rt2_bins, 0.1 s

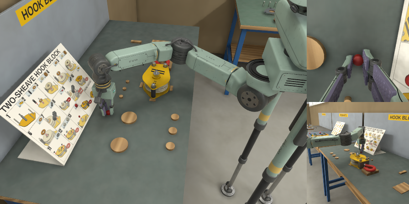R 822 27 861, 0 0 -100, 100 0 0, 19. Base. Camera 483 713 1603, 14 -72 -68, -98 -18 0

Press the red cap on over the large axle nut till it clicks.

0 125 123 138 128 128 128 238 128 128 128
